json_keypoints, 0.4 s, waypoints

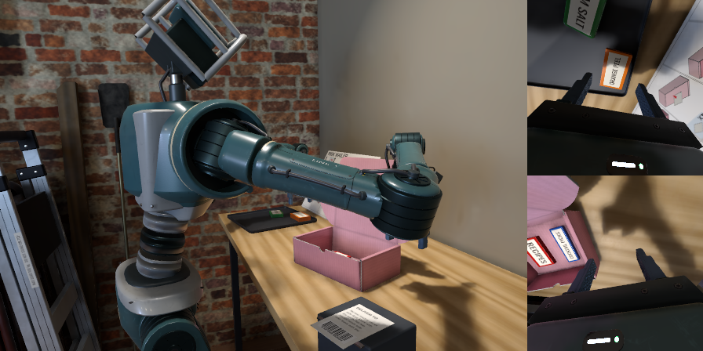R 456 -275 135, 0 0 -100, 15 -99 0, 72. L 606 402 83, 0 0 -100, 99 -11 0, 78. Base. Camera -169 -824 404, 44 89 -14, 89 -45 -4
{"right": {"points": [456.3, -275.1, 254.9, 449.3, -230.2, 134.8, 463.3, -320.8, 135.1]}, "left": {"points": [606.6, 401.9, 203.2, 654.9, 396.6, 83.0, 557.6, 407.8, 83.4]}, "base": [0.0, 0.0, 0.000]}

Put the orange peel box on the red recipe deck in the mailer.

{"right": {"points": [456.8, -275.2, 254.9, 449.7, -230.2, 134.8, 463.7, -320.9, 135.1]}, "left": {"points": [599.1, 406.9, 147.0, 647.5, 401.7, 26.9, 550.2, 413.0, 27.1]}, "base": [0.1, 0.0, 0.000]}
